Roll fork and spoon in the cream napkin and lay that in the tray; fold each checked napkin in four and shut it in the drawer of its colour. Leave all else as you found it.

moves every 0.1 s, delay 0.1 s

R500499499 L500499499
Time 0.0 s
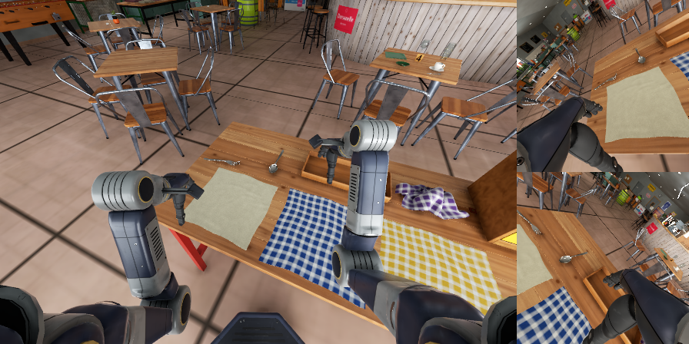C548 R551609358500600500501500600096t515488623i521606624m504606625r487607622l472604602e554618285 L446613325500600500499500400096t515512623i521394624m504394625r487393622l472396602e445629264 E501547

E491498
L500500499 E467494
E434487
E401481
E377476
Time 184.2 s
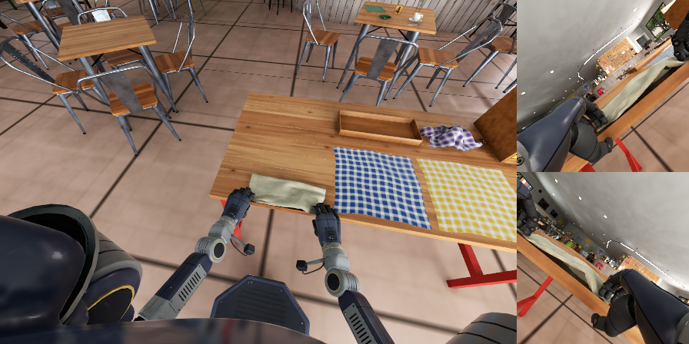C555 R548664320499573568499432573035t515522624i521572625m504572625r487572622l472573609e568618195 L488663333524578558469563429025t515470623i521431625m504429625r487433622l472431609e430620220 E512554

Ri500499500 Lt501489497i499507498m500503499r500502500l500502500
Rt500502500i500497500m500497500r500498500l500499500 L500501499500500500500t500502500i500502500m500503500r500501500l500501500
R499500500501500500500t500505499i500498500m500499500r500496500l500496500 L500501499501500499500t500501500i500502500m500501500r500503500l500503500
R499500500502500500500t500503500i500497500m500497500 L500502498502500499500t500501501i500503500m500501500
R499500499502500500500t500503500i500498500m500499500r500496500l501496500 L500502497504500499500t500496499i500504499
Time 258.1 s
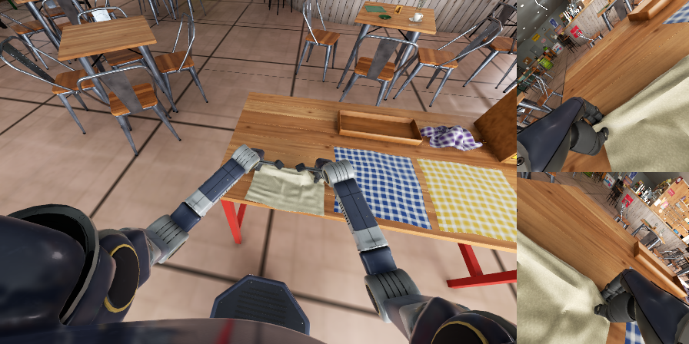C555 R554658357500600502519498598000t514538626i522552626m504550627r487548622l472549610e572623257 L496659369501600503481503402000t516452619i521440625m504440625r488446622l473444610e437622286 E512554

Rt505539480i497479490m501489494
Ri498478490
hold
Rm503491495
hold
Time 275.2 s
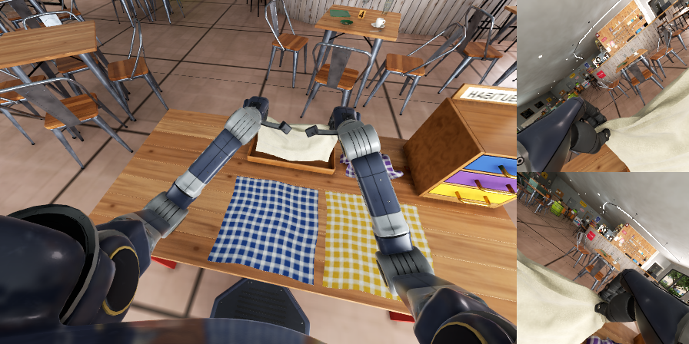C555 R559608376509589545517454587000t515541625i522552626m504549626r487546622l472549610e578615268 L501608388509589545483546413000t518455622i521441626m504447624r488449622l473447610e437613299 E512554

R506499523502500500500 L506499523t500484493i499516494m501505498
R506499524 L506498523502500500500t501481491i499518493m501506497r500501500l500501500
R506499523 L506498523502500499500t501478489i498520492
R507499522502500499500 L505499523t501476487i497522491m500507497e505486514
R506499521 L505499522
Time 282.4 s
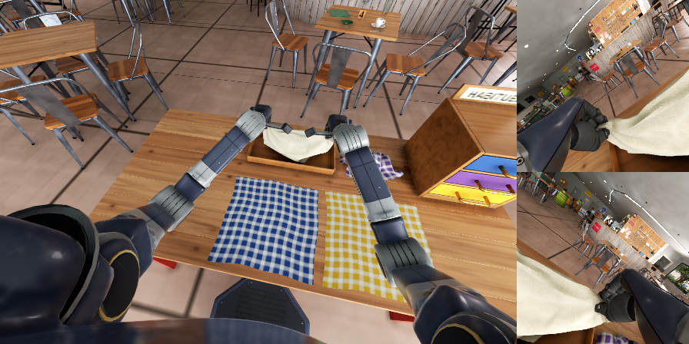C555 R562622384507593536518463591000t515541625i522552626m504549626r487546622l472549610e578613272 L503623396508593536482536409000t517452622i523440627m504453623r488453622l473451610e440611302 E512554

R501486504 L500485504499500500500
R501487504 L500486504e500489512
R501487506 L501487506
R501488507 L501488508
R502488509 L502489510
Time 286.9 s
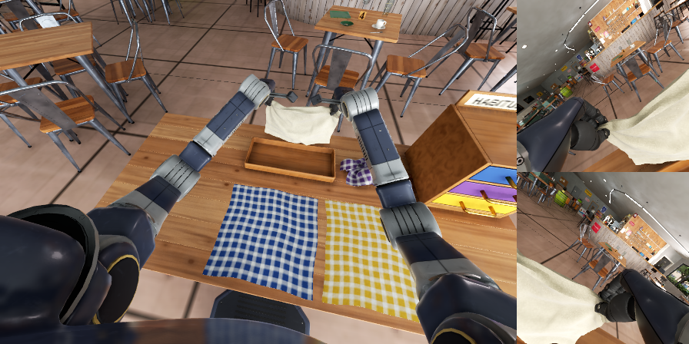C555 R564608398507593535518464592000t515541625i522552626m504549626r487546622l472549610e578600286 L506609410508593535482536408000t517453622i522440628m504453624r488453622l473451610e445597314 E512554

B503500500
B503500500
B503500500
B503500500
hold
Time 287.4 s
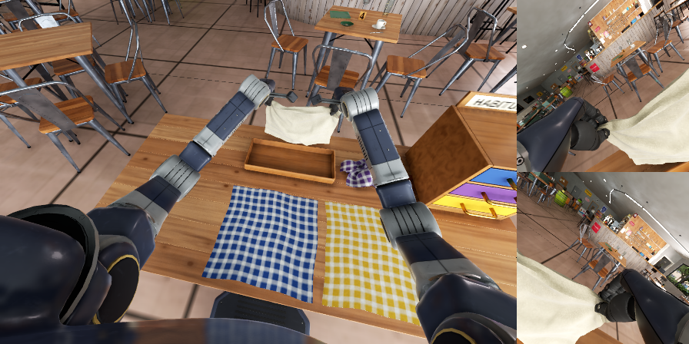C555 R564608398507593535518464592000t515541625i522552626m504549626r487546622l472549610e578600286 L506609410508593535482536408000t517453622i522440628m504453624r488453622l473451610e445597314 E512554

hold
B501500500
hold
hold
hold
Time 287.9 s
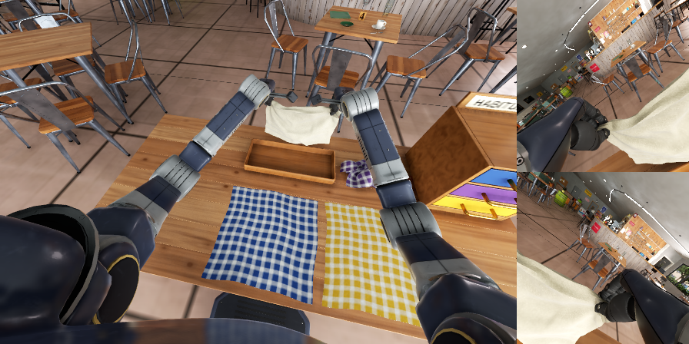C555 R564608398507593535518464592000t515541625i522552626m504549626r487546622l472549610e578600286 L506609410508593535482536408000t517453622i522440628m504453624r488453622l473451610e445597314 E512554

hold
hold
hold
R501499502 L501499502
R501500506 L502499506
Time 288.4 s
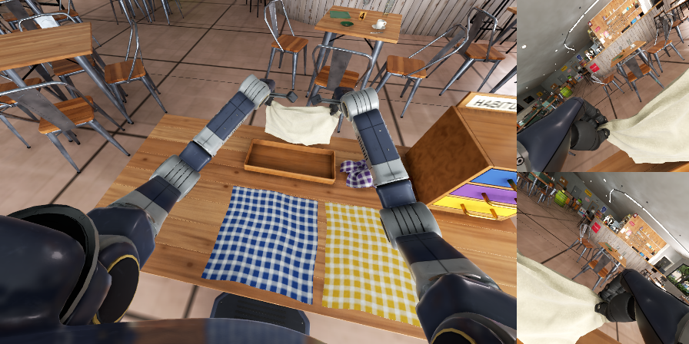C555 R564608399507593535518464592000t515541625i522552626m504549626r487546622l472549610e578599286 L506609410508593535482536408000t517453622i522440628m504453624r488453622l473451610e445596315 E512554

R502500510 L502499510
R502500512 L502500511
R503500513 L503500512t500488495i498518494m500500499
R503500513 L503500512t500490496i498517494
R503500511 L502500512t500488495i498518494
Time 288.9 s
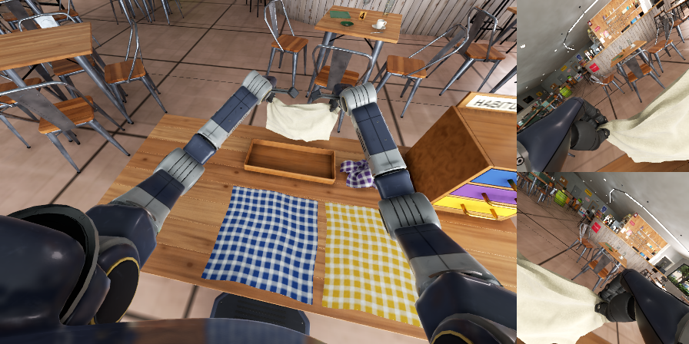C555 R566609406507593535518464592000t515541625i522552626m504549626r487546622l472549610e576595290 L508609417507594534482535408000t517452622i523440628m504453623r488453622l473451610e449592317 E512554

R502500510 L502500510t500485494i497520493m500501500
R501501507 L501500507t501482491i497522492m500502499
R501502504 L501501504t501484492i497521492
R501504501 L500503501t500490496i499518494m501500500
R500505499 L500504499
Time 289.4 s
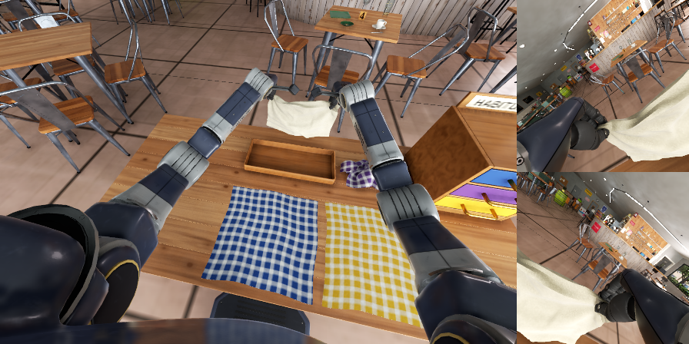C555 R566610410507593535518464592000t515541625i522552626m504549626r487546622l472549610e575592293 L509610421508594535482535408000t516452622i521439628m504453623r488453622l473451610e451589319 E512554

R500508498 L499507498
R499511498499500500500 L499510498500500501500
R499512499 L499512499
R499512499 L499513499
R500512499 L499513499499500500500
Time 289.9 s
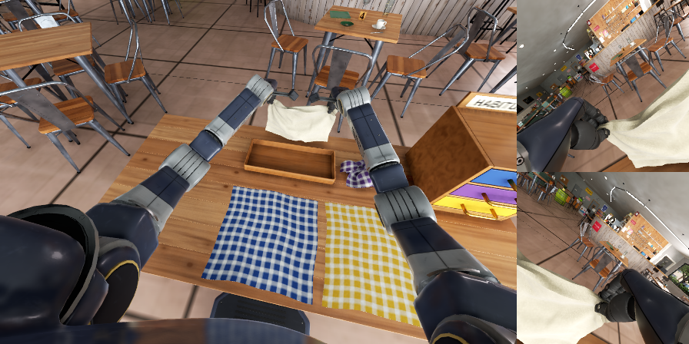C555 R566616410507594534518465592000t515541625i522552626m504549626r487546622l472549610e574594292 L509617421507594535481535408000t518452623i523440628m505453624r488453622l473451610e452591318 E512554

R500511498 L499511499
R500509498499500500500 L500509499
R500507498 L500507498
R500502499 L500503498
hold
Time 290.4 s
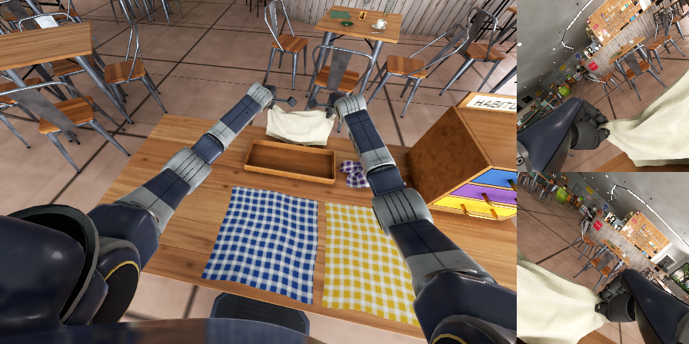C555 R566621410507594533518466592000t515541625i522552626m504549626r487546622l472549610e573595291 L509621421507594534481534408000t518452623i523440628m505453624r488453622l473451610e452593317 E512554

hold
hold
hold
hold
hold
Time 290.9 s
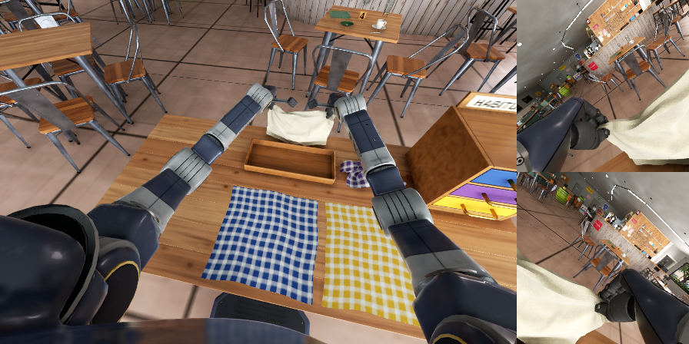C555 R566621410507594533518466592000t515541625i522552626m504549626r487546622l472549610e573595291 L509621421507594534481534408000t518452623i523440628m505453624r488453622l473451610e452593317 E512554

hold
hold
hold
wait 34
R499503496 L499503496
R499508494 L498507494
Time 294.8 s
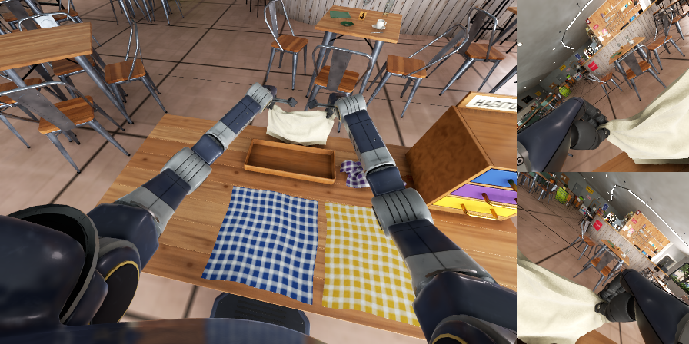C555 R566621410507594533518466592000t515541625i522552626m504549626r487546622l472549610e573595291 L509622421507594534481534408000t518452623i523440628m505453624r488453622l473451610e452593317 E512554

R499512493 L498511493499500500500
R498513492 L498513492
R498514491 L498514491
R498514491499500500500 L497513490
R498513490 L497512489499500500500
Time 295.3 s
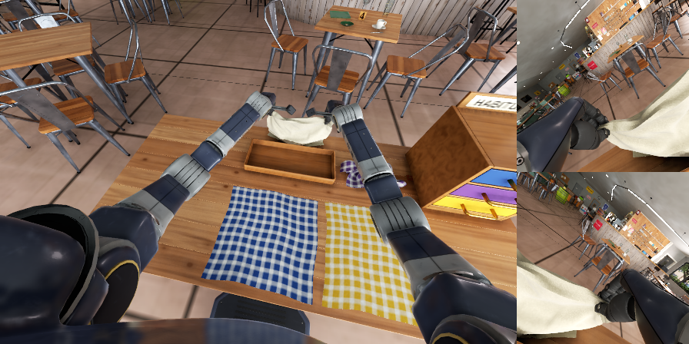C555 R566629406507594533518466592000t515541625i522552626m504549626r487546622l472549610e573600287 L508629417507594533481533408000t518452623i523440628m505453624r488453622l473451610e451598314 E512554

R498511489499500500500 L497511489e495505496
R498509488 L498509488499500500500
R497507487498500501500 L498508487
R497506486e504505494 L498507486498500501500
R497506486498500500500 L497506485497500501500i497518494
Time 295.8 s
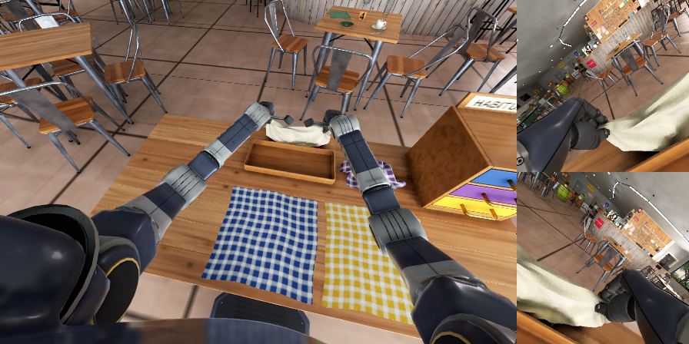C555 R565634400506595531519469593000t515541625i522552626m504549626r487546622l472549610e574605283 L507635412507595531481532407000t518452623i523440628m505453624r488453622l473451610e448603310 E512554

R497506485497500500500 L497505485497500501500t499489495m500501500
R496505484497500501500 L497506484497500500500i497519493m500501499
R497505484497500501500 L497505484498500500500t500488494m500502499
R497505484 L496505484497500501500t500487494i497520493
R497504485498500501500 L496504485497500501500t500486494
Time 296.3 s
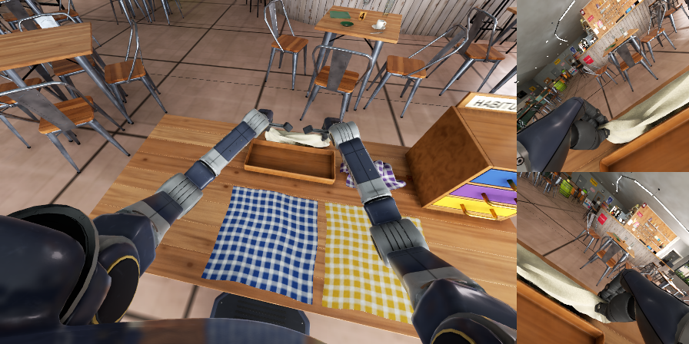C555 R563638392505596526519473594000t515541625i522552626m504549626r487546622l472549610e575610278 L505638404505596526481527406000t517452623i523440628m504453623r488453622l473451610e445607306 E512554

R497505485497500501500 L497504486497500501500i497520493
R497504485497500500500 L497503486497500501500t500485493
R497503485497500500500 L497503485497500500500t500484493i497521493m500502499
R498503486497500501500 L496503485497500500500t500484492i498522492
R498503487496500501500 L496504487497500501500t501483492
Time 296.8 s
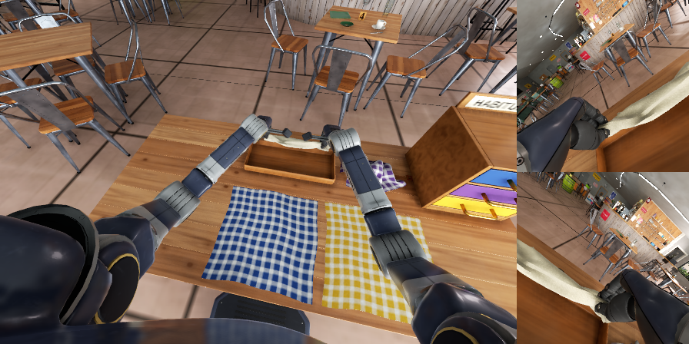C555 R561640384504598521519478596000t515541625i522552626m504549626r487546622l472549610e575613273 L504640396505598521481521404000t517452623i521439628m504453623r488453622l473451610e443611302 E512554

R498503489 L497504489497500501500t500486494i498521493
R498505490497500500500 L498504491497500501500t499490496i496517494m500501500
R498507492497500500500 L499506493497500501500
R499508494497500501500 L499508494i497518494
R499510495497500501500 L498509495497500500500t500486494i497520493m500501499
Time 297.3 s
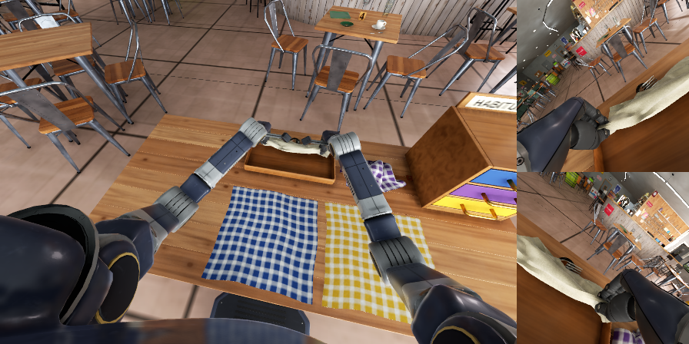C555 R560644379503599516519484597000t515541625i522552626m504549626r487546622l472549610e574615271 L503644391503599516481516403000t517452623i523440628m504453624r488453622l473451610e443612300 E512554

R500510496497500500500 L498510496497500500500t500488494i497519493e498499502
R500510496498500500500 L499510496498500501500
R500510497498500500500 L499511497498500501500t501484493i497521493m501502499
R500509497498500500500 L499509497498500500500t501481491i497522492m501503499
R500506497 L499506498498500500500t502478489i496524491m501503498
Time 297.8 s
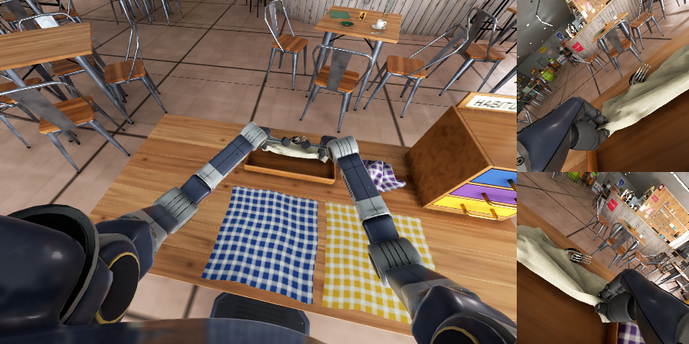C555 R560649378503599511520489597000t516541625i522552626m504549626r487546622l472549610e574615271 L502650389502599511481511403000t517452623i523440628m504453623r488453622l473451610e442612300 E512554

R500503498499500500500 L499503498t502475486i496526489m500505497
Lt502472484i493526489
R500499499 Li490523490
Lt504474485i495527489
Lt504476487i495525490
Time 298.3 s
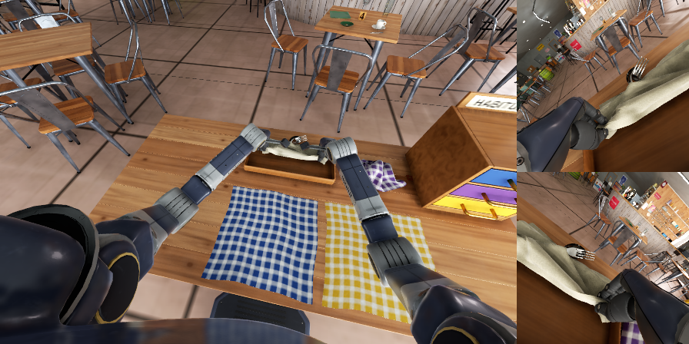C555 R560651378502599510520490598000t516541625i522552626m504549626r487546622l472549610e574615271 L502651389502600510481510402000t515451622i525441628m503453623r488453622l473451610e442612300 E512554

Lt503481490i495522491m501503498
Lt502486494i495519493m501502499
Lt501490496i493515495m501501500
Lt501489495i491514495
Lt502487494i494518493m501503499
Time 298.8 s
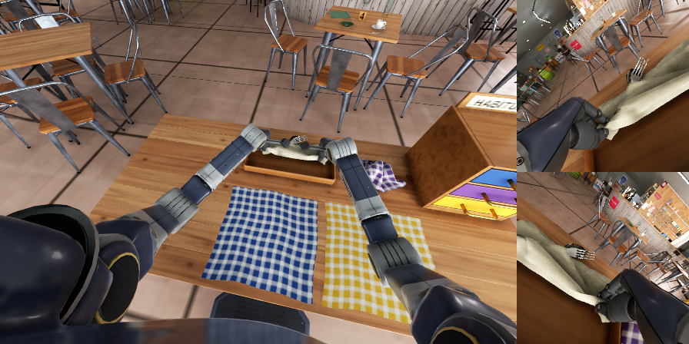C555 R560651377502599510520490598000t515541625i522552626m504549626r487546622l472549610e574615271 L502651389502600510481510402000t516451622i525441628m504453624r488453622l473451610e442612300 E512554

Lt501485493
Li496521492
Lt501483492
Li495522492
Lt501482491m500504498
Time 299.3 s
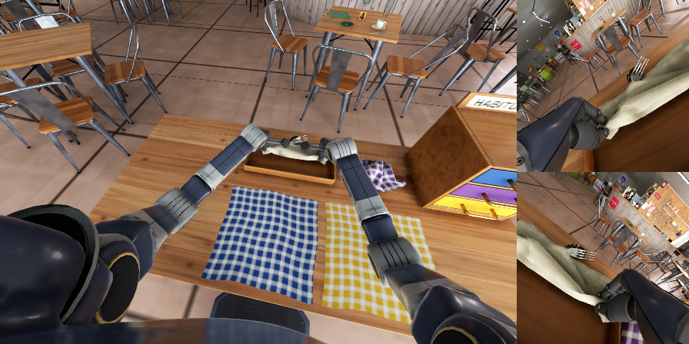C555 R560651377502599510520490598000t515541625i522552626m504549626r487546622l472549610e574615271 L502651389502600510481510402000t517451622i526441628m504453624r488453622l473451610e443612300 E512554

L500498499t501481491
R500497499 L500496499t502481490i494523491
R500494500 L500494500t502480490
R500492500 L499493500i497525491m501504498
R499491500 L499492499t503478489
